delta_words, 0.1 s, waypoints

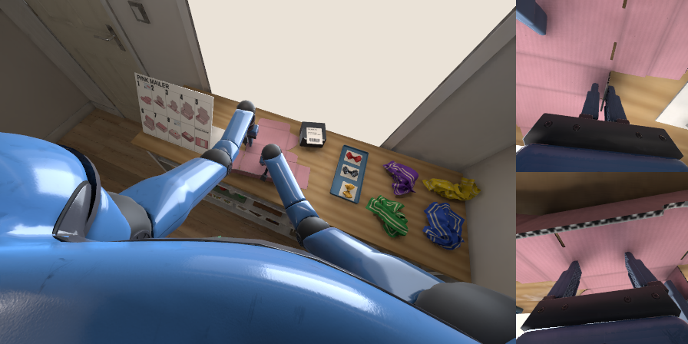R 69 805 468, 8 94 33, -97 0 23, 80. L -50 789 589, 0 100 0, -96 0 26, 16. Camera 824, 0 88 47, 100 0 0

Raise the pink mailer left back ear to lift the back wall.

R left 2 down 7 near 1 tipnear 1 open 1 L left 6 away 2 tipaway 0 close 3
